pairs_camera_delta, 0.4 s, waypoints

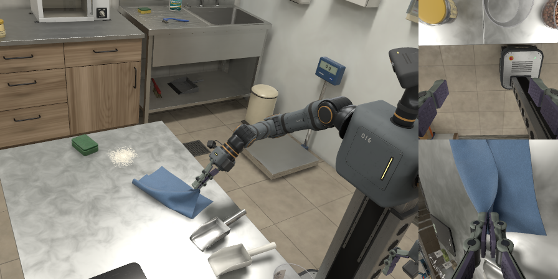R -38 154 1282, -69 72 4, 54 47 69, 2. L 437 336 817, -14 83 54, -52 -53 67, 106. Camera 900, 14 -83 -54

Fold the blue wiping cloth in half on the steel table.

R: position x=+8 y=+12 z=+8 rotation rx=-2.6 ry=+0.8 rz=+0.9 grip=+3 | L: position x=-1 y=+0 z=+0 rotation rx=-0.1 ry=+0.0 rz=+0.0
